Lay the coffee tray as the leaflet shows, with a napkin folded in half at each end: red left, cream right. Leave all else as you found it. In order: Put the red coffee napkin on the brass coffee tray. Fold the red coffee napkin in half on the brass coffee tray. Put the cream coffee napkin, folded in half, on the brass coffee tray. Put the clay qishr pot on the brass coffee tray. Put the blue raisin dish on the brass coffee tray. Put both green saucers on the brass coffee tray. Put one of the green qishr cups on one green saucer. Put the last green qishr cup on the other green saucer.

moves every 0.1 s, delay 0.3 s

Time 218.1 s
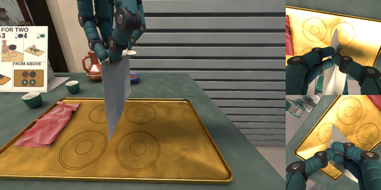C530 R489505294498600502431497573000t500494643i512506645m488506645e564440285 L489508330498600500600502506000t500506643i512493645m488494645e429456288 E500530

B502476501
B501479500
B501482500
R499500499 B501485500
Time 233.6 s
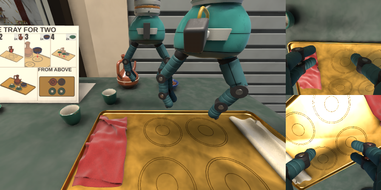C530 R522529295500600500415500553060t500461646i512538646m488537647e593450280 L502529333500600500600500496059t500539646i512463647m488462647e443467289 E500530

hold
hold
L501500500
hold
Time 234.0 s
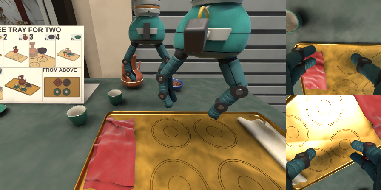C530 R522529295500600500415500553060t500461646i512538646m488537647e593450280 L502529333500600500600500496059t500539646i512463647m488462647e443467289 E500530

hold
hold
hold
R505499502501498500500t500499500i500501500m500502500 L498498501502501500500t500501500i500499500m500499500
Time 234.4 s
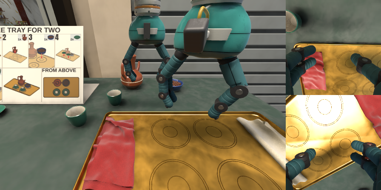C530 R522529295500600500415500553060t500461646i512538646m488537647e593450280 L503529333500600500600500496059t500539646i512463647m488462647e442467289 E500530

R511499505502495500500t500496500i500504500m500505500 L495495503505503499500t500503500i500497500m500497500
R520498509503491499500m500504500 L491491505508505498500
R527497513504488498500i500504500m500504500 L487488507511506498500t500504500i500496500m500496500
R531497515505486499500t500495500i500505500m500505500 L484486509513507498500
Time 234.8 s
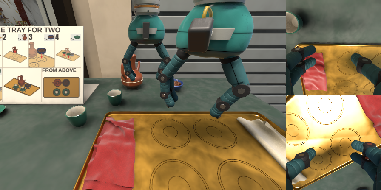C530 R524528296500600501414500551061t500461646i512538646m488538647e593450280 L502528334500600502600500495060t500539646i512462647m488462647e442467289 E500530

R532497517506485499500t500496500m500504500 L484486509514507498500t500504500i500496500m500496500
R533496518506485498500t500494500i500506500m500506500 L484486508514507498500
R533495518506485498500i500504500m500504500 L483486509514508498500t500504500i500496500m500496500
R531496519506485499500t500494500i500506500m500506500e520495482 L483488511514508497500
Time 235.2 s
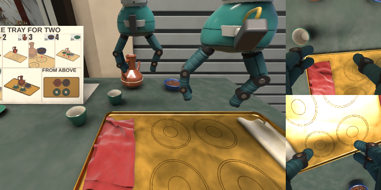C530 R536527302501600508406498533071t500456646i512543646m488543647e602449275 L496523338504598520599499485067t500543646i512459647m488458647e431464289 E500530

R528497520506485499500t500497500i500504500m500504500 L485490512513507496500t500503500i500497500m500497500
R524498524507486500500t500494500i500507500m500506500 L486494515513507496500
R520499526508486501500t500497500i500503500m500503500 L487496519512508496500t500502500i500498500m500498500
R518500527508485500500t500493500i500507500m500507500 L488498521511507496500i500498500
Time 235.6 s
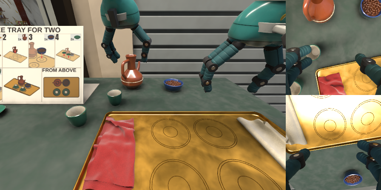C530 R550525311500599517401498510082t500450646i512549647m488549647e612447266 L489517343512591539596499474075t500547646i512455647m488455647e417461286 E500530

R517501528508485500500t500498500i500502500m500502500 L487499522511507495500t500502500i500498500m500498500
R517501528508486501500t500493500i500507500m500507500 L487499522512507495500i500498500
R518502527508486501500t500498500i500502500m500502500 L487499521512507495500t500502500i500498500m500498500
R518502526507486501500t500493500i500507500m500507500 L488498520511507495500
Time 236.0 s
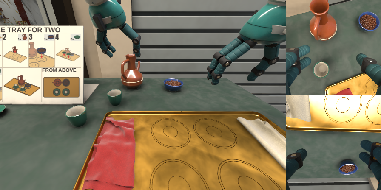C530 R559525322494596527401498487093t500444646i512555647m488555647e618448261 L484515351522582553593499463079t500549646i512453647m488453647e408463282 E500530

R517502524506487501500t500497500i500502500m500502500 L488498519510507495500i500498500m500498500
R512500519506490500500t500494500i500505500m500506500 L491499515508505497500
R507500512504494500500 L494500510505503498500
R504500505502497500500i500503500 L498499504
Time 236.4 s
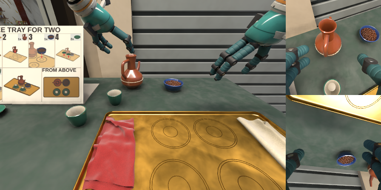C530 R567526335486592535406498466103t500439646i512560647m488560647e621451259 L479514361535570563588499453082t500550646i512451647m488451647e400467279 E500530

R501501501
hold
hold
L501504503i500501500m500501500
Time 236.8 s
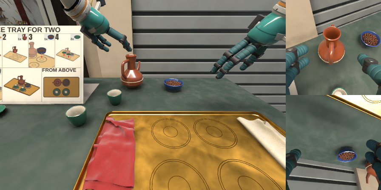C530 R569526339483591539409500458112t500435646i512563647m488564647e621453258 L476513365539565566586500449083t500551646i512450647m488450647e398469277 E500530

L503507507t500499500i500499500m500501500
L507512512t500495500i500503500m500503500
L510516516501500500500t500497500m500503500
L511519519i500502500m500502500
L509519520t500495500i500504500m500504500
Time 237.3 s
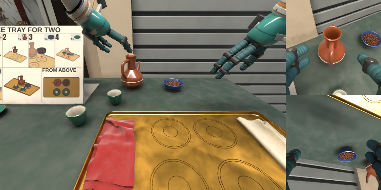C530 R569526339483591539409500459112t500434646i512564647m488564647e622453258 L477515366539565566586500449083t500550646i512450647m488450647e399470278 E500530

L508517519t500498500i500504500
L508515518t500498500i500505500m500505500
L508514516t500499500i500505500m500505500
L507512513t500498500i500505500m500505500
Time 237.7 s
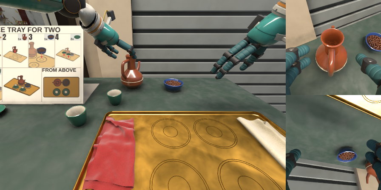C530 R569526339483591539409500459112t500434646i512564647m488564647e621453258 L481523374539564566586500449077t500547646i512453647m488453647e408475282 E500530

L506510510t500496500i500505500m500505500
L504508508t500496500i500505500m500505500
L503505506t500496500i500504500m500504500
L502503503t500495500i500503500
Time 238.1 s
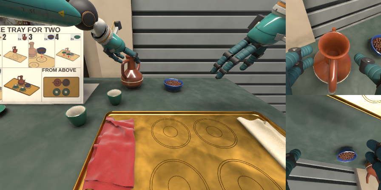C530 R569526339483591539409500459112t500434646i512564647m488564647e621453258 L485529381539564566586500449069t500544646i512458647m488459647e417479285 E500530

L501501501t500497500i500503500m500502500
Lt500498500i500501500m500501500
Lt500499500
hold
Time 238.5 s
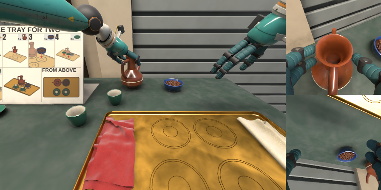C530 R569526339483591539409500459112t500434646i512564647m488564647e621453258 L486532384539564566586500449059t500540646i512463647m488463647e421480285 E500530

Lt500496500i500504500m500504500
Lt500496499i500503499m500503499
Lt500488497i500510498m500510498
Lt500496499i500503499m500503499
Lt500490498i500508499m500508499
Lt500501501i500499501m500499501
Lt500492499i500506500m500506500
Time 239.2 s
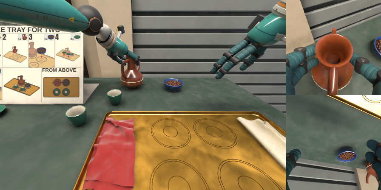C530 R569526339483591539409500459112t500434646i512564647m488564647e621453258 L486532384539564566586500449048t500533645i512468646m488468646e421480285 E500530

Lt500485496i500512498m500512498
Lt500484495i500513497m500513497
Lt500480493i500516495m500514496
Lt500479492i500517495m500514496
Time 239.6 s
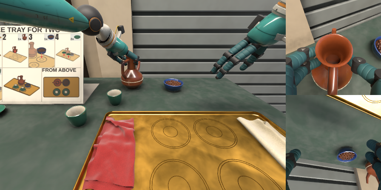C530 R569526339483591539409500459112t500434646i512564647m488564647e621453258 L486532384539564566586500449038t500527644i512472646m488472646e421480285 E500530

Lt500477491i500520494m500517495
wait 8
L500499500
hold
hold
L500498500
L500496500
L500492500
L501489498
L501486496500501500500
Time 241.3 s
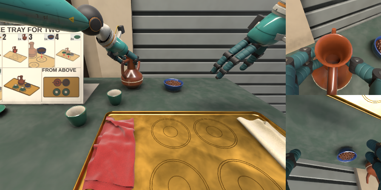C530 R569526339483591539409500459112t500434646i512564647m488564647e622453258 L486532384539564566586500449030t500523644i512475646m488477645e421480285 E500530

L501483493500502500500
L503481489500504499500
L506483486500506499500
L509487481500508500500
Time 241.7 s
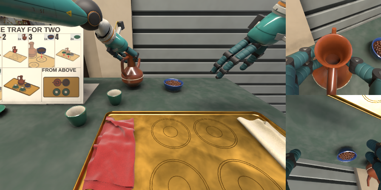C530 R569526339483591539409500459112t500434646i512564647m488564647e622453258 L487528383539564566586500449030t500523644i512475646m488477646e419478285 E500530

L510490477500510500500
L511494473500512500500
L512496470500513500500
L513498468500513500500e488496495
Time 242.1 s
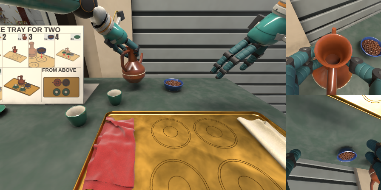C530 R569526339483591539409500459112t500434646i512564647m488564647e622453258 L489521377545564562581500441030t500523644i512475646m488477646e414475284 E500530

L513499468500514500500
L513499469500514500500
L513500470499514500500
L513498470499514500500
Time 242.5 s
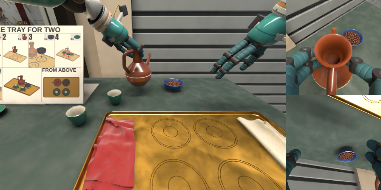C530 R569526339483591539409500459112t500434646i512564647m488564647e622453258 L495519364556564553569500427030t500523644i512475646m488477646e408473282 E500530

L512498470500514500500
L512499469500514499500
L513500470500514499500
L514499470500514500500
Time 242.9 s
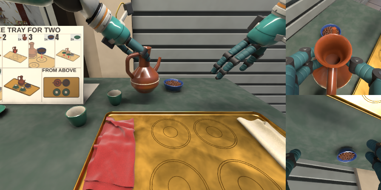C530 R569526339483591539409500459112t500434646i512564647m488564647e621453258 L501519350565564540552500414030t500523644i512475646m488477646e404474280 E500530

L515499468500514500500
L515499469500514500500
L515500470500513500500
L514501471500512500500
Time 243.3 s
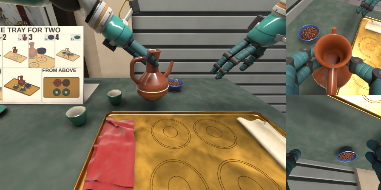C530 R569526339483591539409500459112t500434646i512564647m488564647e621453258 L507519336573564525532500405030t500523644i512475646m488477646e403476279 E500530

L512502472499511500500
L511504473499509500500
L509506475500507500500e501502501
L507508480500505500500e501502500
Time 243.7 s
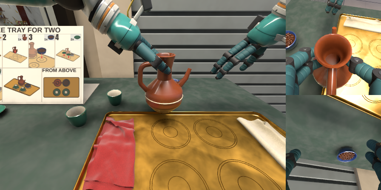C530 R569526339483591539409500459112t500434646i512564647m488564647e621453258 L513520322576564510513501401030t500523644i512475646m488477646e404479279 E500530

L504509487500503500500e501505499
L502510492500502500500e501506499
L501510496e501506499
L500506499e501504500
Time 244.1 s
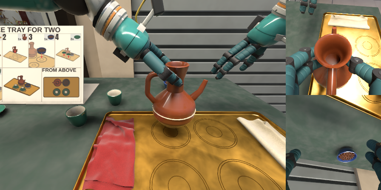C530 R569526339483591539409500459112t500434646i512564647m488564647e621453258 L518523312577564502502500400030t500523644i512475646m488477646e405480280 E500530

L500503500e500502500
L500503500e500502500
hold
hold
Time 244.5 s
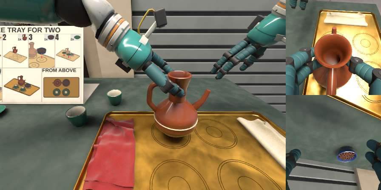C530 R569526339483591539409500459112t500434646i512564647m488564647e621453258 L518527309577564500500501400030t500523644i512475646m488477646e405483279 E500530

hold
L499500500
L499501500500500501500
L499503499
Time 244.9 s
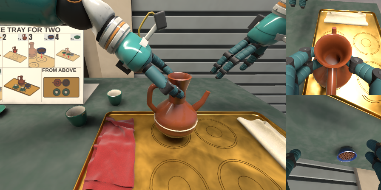C530 R569526339483591539409500459112t500434646i512564647m488564647e621453258 L518528309577564500500500400030t500523644i512475646m488477646e405483279 E500530

L500504499500500502500
L499505499
L499504500500500501500
L499503500
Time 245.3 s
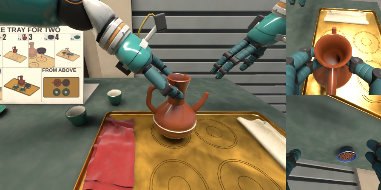C530 R569526339483591539409500459112t500434646i512564647m488564647e621453258 L518529309576565500500500400030t500523644i512475646m488477646e406483279 E500530

L500501500
hold
hold
hold
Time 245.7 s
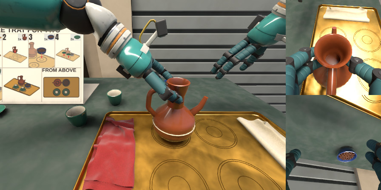C530 R569526339483591539409500459112t500434646i512564647m488564647e621453258 L518531309575567500500500400030t500523644i512475646m488477646e406484279 E500530

Lt500479492m500515495
Lt500480493i500519494m500514496
L499502501t500490497i500510497m500507498
Lt500499500i500500501m500501500
Lt500501500i500498500m500498500
Lt500502500i500497500m500497500
L500501500t500503499i500496499m500496500
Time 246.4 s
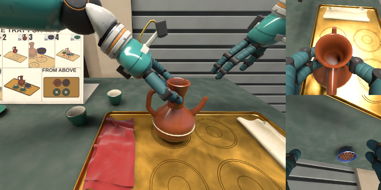C530 R569526339483591539409500459112t500434646i512564647m488564647e621453258 L518531309575567500500500400030t500524644i512475646m488477646e406484279 E500530

Lt500504500i500495500m500494500
Lt500506500
Lt500504501m500496501
hold
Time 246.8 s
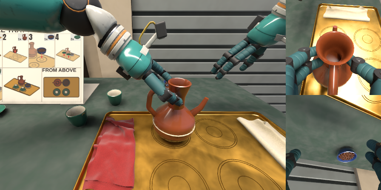C530 R569526339483591539409500459112t500434646i512564647m488564647e621453258 L518531309575567500500500400036t500527645i512473646m488475646e406484279 E500530

Lt500501501m500498501
Lt500509500i500491500m500491500
Lt500509500i500490500m500490500
Lt500508500i500492500
Lm500496500
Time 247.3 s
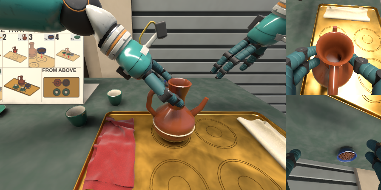C530 R569526339483591539409500459112t500434646i512564647m488564647e621453258 L518531309575567500500500400046t500532645i512469646m488469647e406484279 E500530

hold
hold
Lt500504500i500496500m500496500
hold
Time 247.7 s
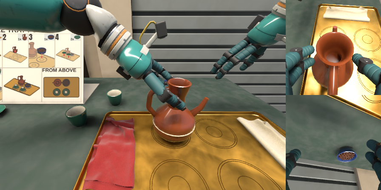C530 R569526339483591539409500459112t500434646i512564647m488564647e621453258 L518531309575567500500500400064t500541645i512460646m488460647e406484279 E500530

hold
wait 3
R497500503500501500500 L497496501t500501500i500499500m500499500
R493501507500502500500i500501500e493498508 L492492501t500502500i500498500m500498500
R487502513500504500500 L486487500
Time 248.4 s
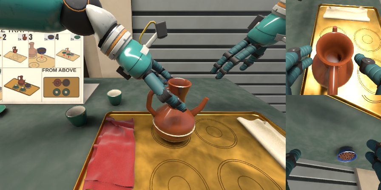C530 R569526339483591539409500459112t500434646i512564647m488564647e621453258 L518531309575567500500500400071t500545645i512457646m488456647e406484279 E500530

R483503517501505500500 L481484499t500503500i500497500m500497500
R481504521501506500500 L477481500
R480505522501506501500t500499500m500501500 L475480500t500503500i500497500m500497500
R480505521501506501500 L476482500500498502500
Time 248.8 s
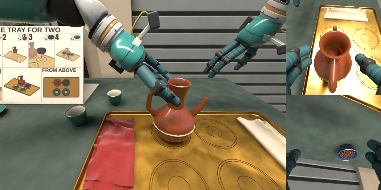C530 R565527343484591539407500463113t500434646i512564647m488564647e618453262 L513527309575567500500500400074t500546645i512455646m488455647e403482278 E500530

R481506519501506500500 L477485500499495504500i500498500m500498500
R481508519501506500500 L477488501499493506500e486477492
R481512519501506500500i500501500 L477490502498490507500t500501500i500498500
R480512520502506500500 L477491501498488508500m500499500
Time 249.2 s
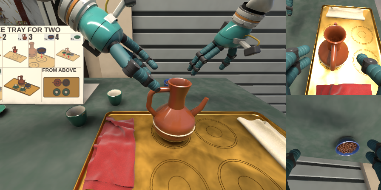C530 R557529353487590542404500471114t500434646i512565647m488565647e610456270 L503519309573568502503500400080t500549645i512453647m488452647e395477274 E500530

R480512519502506500500 L477492501498488509500t500501500
R480511519501506500500 L477492501498489509500t500501500m500499500
R481511519501506500500m500501500 L477493501498488509500t500501500i500499500m500498500
R482510518501506500500 L478494501498488508500t500501500
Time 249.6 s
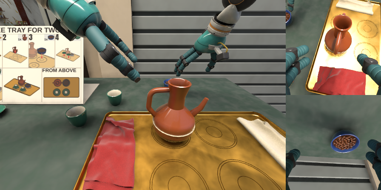C530 R548534362491589544402500480115t500433646i512565647m488565647e599461278 L492515310564576511519499402082t500550645i512451647m488451647e388467270 E500530

R483508517502505500500 L480493502498490507500m500499500
R487506513502503500500e479504507 L485495501498493506500
R492505508501502500500 L490496500499495504500
L496498500
